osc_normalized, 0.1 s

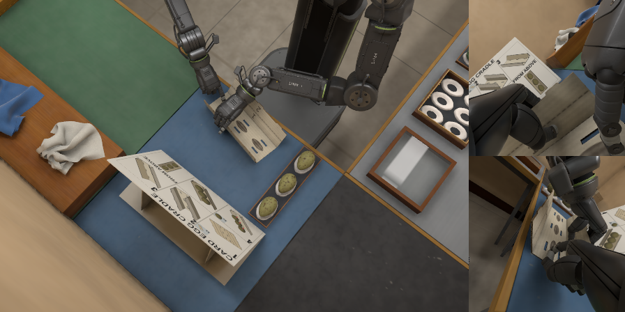R 396 -101 7, 1 3 -100, 35 94 3, 0, tips 28 66 79, 21 93 101, 5 34 54, -8 32 49, -18 31 46. L 476 -7 30, 40 -6 -92, -91 14 -40, 1, tips 13 -27 102, 16 -40 102, 4 -41 103, -10 -42 103, -23 -73 92. Base. Camera 890 391 1419, -24 -20 -95, -64 77 1

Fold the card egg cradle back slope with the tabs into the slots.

[0.000, 0.000, 0.000, 0.000, 0.000, 0.000, 1.00, 0.000, 0.000, 0.000, 0.007, -0.004, 0.001, 0.000, 0.000, 0.000, 0.000, 0.000, 0.000, 0.000, 0.000, 0.000, -0.001, 0.005, 0.007, 0.000, 0.000, 0.000, 1.00, 0.000, 0.000, 0.000, -0.003, 0.006, 0.002, 0.002, 0.006, -0.005, 0.005, 0.013, -0.016, 0.000, 0.000, 0.000, 0.000, 0.000, 0.000]
